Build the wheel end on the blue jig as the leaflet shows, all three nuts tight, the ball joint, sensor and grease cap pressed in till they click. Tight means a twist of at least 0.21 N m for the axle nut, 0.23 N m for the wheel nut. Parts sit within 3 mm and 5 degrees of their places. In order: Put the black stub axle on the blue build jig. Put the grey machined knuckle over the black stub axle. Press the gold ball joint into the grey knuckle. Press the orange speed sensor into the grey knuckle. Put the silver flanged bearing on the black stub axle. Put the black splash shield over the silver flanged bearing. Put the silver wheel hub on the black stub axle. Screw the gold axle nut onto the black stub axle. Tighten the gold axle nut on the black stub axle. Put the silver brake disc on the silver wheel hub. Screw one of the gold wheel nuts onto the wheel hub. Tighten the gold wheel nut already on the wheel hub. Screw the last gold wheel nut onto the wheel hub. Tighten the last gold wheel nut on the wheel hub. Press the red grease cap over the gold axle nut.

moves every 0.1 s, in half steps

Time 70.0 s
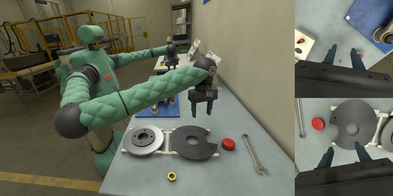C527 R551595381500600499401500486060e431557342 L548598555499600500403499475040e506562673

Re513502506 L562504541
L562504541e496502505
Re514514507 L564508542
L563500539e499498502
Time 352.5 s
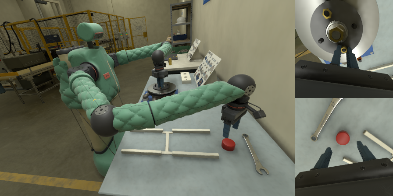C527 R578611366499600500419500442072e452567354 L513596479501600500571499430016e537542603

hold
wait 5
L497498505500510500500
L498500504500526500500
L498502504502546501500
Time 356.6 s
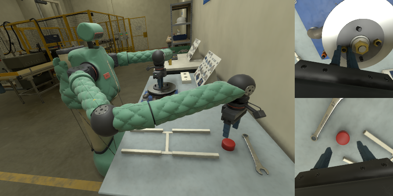C527 R578610367499600500419500442072e452567354 L513596478500600500562500579016e538558601

L498500504501576498500
L498498504501566498500
L498498504500556500500
L498500504500542500500
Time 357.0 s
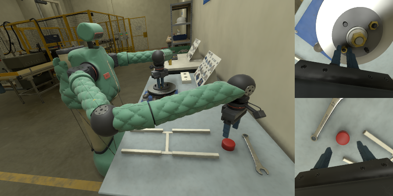C527 R578611366499600500419500442072e452567354 L513596478500600500592500539016e538559601

L498500504500528500500
L498500504500514500500
hold
hold
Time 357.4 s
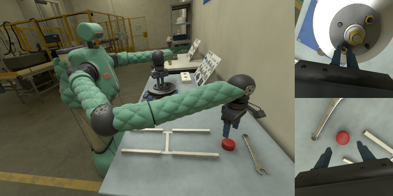C527 R578610367499600500419500442072e452567354 L513596478500600500596500526016e538559601

L498498504500500500500
hold
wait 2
L498498504500500500500
hold
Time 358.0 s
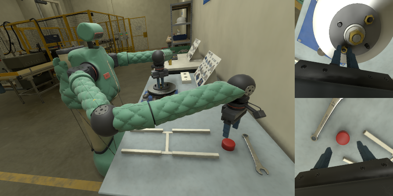C527 R578611367499600500419500442072e452567354 L513596478500600500597500525016e538559601

hold
hold
L498498504500498500515
L498498504500498500508
hold
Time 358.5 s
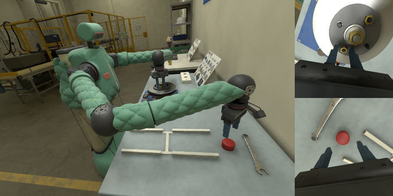C527 R578610367499600500419499442072e452567354 L513596479500600500597500526031e538560601

hold
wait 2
L497496501
L497490501
L499484502502496501500
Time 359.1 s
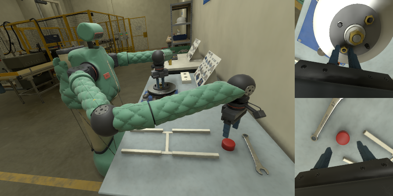C527 R578611367499600500419500442072e452567354 L513596478500600500597500526024e538559600

L499488502502480501500
L497494501500458500500
L496498503500432500500
L498498504500410500500
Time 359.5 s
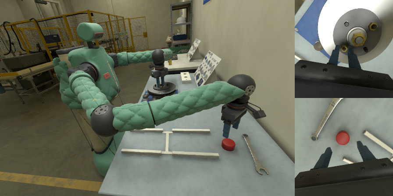C527 R578611367499600500419500442072e452567354 L513595478500600501584500554024e538559600

L499496502501404498500e501496498
L499496502501402498500
L497496501498402499500
L496498503498398499500
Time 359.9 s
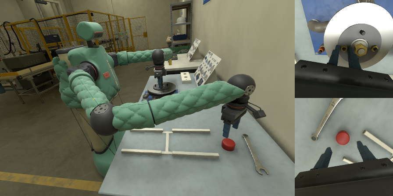C527 R578611367499600500419499442072e452566354 L513595478500600500526500597024e538558600

L499496502500400500500e501498498
L499498502500400500500
L499496502500400500500
L498496504500400500500
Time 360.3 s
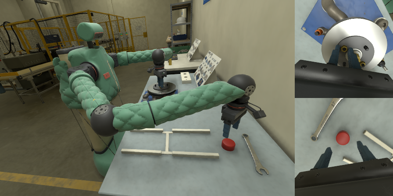C527 R578610367499600500419500442072e452567354 L513594478500600500452500588024e538556600

L496498503500402500500
Re514506511 L496500503500398500500e500498496
L499498502500398500500
L499496502500402500500
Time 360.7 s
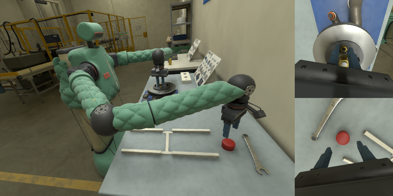C527 R578610367499600500419500442072e452566354 L514595478500600500405500532024e538555601

L499496502500400500500
L499498502500400500500e501500498
L498498504500398500500
L496496503501400498500
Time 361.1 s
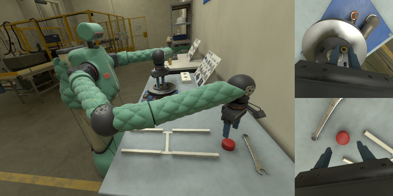C527 R578611367499600500419499442072e452567354 L514595479500600500409500458024e538554601

L497494501501402498500
L499496502498398499500e500498500
L498498504498400499500
L498498504500402500500
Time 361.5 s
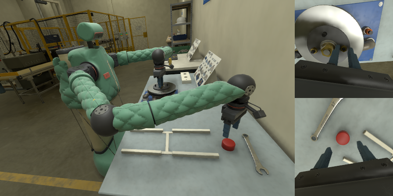C527 R578610367499600500419500442072e452567354 L514594479501600500462500408024e538552601

L497498501500400500500
L499498502500400500500e500496500
Re516508512 L498498504500402500500
L496496503498404499500e500498500
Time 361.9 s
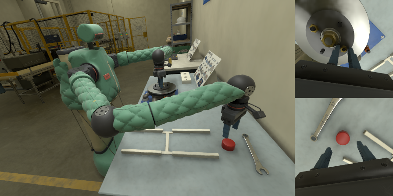C527 R578611367499600500419499442072e452568354 L513595479500600501535501406024e538550601

L497492501498422499500
L496502503500446500500
L500500500500472500500
L497508501
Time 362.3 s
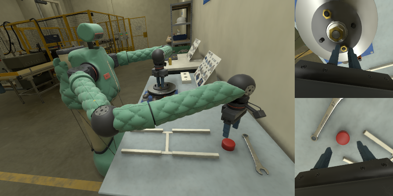C527 R578610367499600500419500442072e452568354 L513595479500600501571500430024e538550601

L498506504
L498500504
hold
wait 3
L497498501
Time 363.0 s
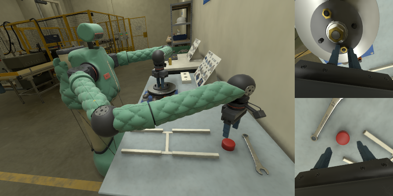C527 R578610366499600500419500442072e452568354 L513596479500600501571500430024e538550601

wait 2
L498498504
hold
L498498504500500500497
hold
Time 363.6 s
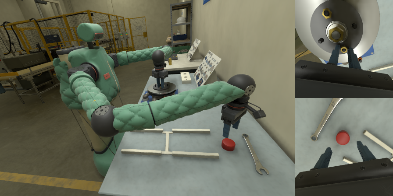C527 R578610367499600500419499442072e452568354 L513596479500600501571501430023e538551601

hold
L497496501500500500497
hold
L499496502498500499497
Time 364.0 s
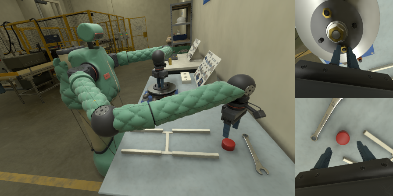C527 R578611367499600500419500442072e452568354 L513596479500600501571501430017e538550601

hold
L498498504500500500497
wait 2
L498498504500502500500
L500498504500514500500
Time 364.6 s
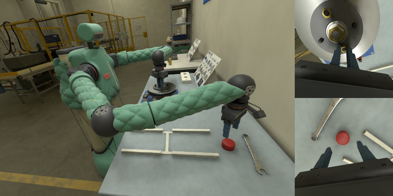C527 R578611366499600500419500442072e452568354 L513596479500600500571500429016e538551601

L500498504501534498500
L500498504501562498500
L500498504500586500500
L500498504500598500500e501512498
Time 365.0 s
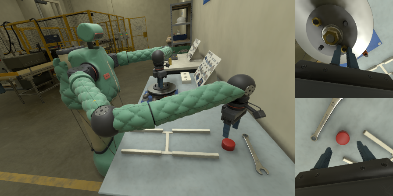C527 R578610366499600500419500442072e453568354 L513596479500600500535500406016e538552601

L500498504500600500500
L500498504500600500500
L501498503500600500500e501510494
L501498503500600500500
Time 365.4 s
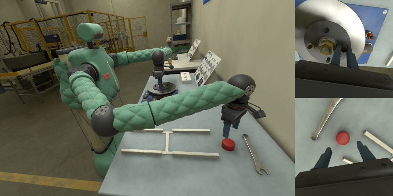C527 R578610367499600500419499442072e453567354 L513596479500600500463500407016e538553601

L501500503501600498500
L499500502501600498500
L499498502500598500500
L499498502500598500500e501510494
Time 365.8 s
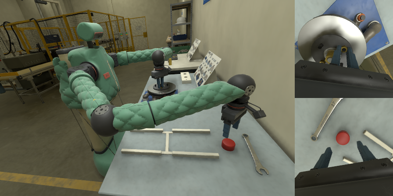C527 R578611367499600500419499442072e453567354 L513596479500600500410500457016e538555601

L497498501500598500500
L497500501500600500500
L497500501500598500500e501510494
Re514500511 L497500501500600500500
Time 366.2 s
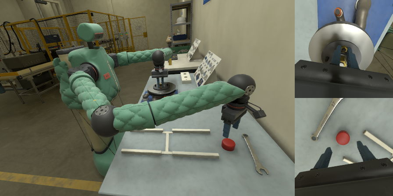C527 R578610367499600500419499442072e452568354 L514596479500600501404500528016e538555601

L497500501499602502500
L496498503499600502500
L496498503500596500500
L495498502500598500500
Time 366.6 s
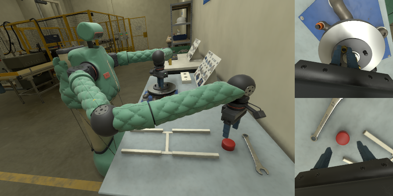C527 R578611366499600500419499442072e452567354 L514596478500600500449500586016e538556601

L495498502499600502500
L494498504499600502500
L494498504500600500500e500506496
L496498505502598501500
